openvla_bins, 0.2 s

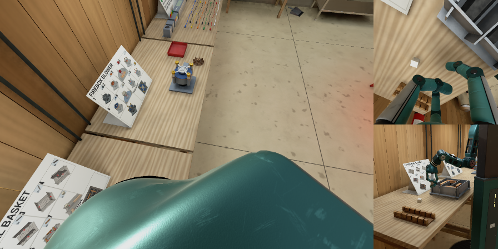R -339 617 484, -5 61 79, 100 8 0, 44, tips 0 25 119, 28 16 153, -29 17 152. Base. Camera 856, 0 -52 -86

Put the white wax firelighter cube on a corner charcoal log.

105 152 126 128 124 120 76 128 128 128 128 128 128 128 128 128 128 128 128
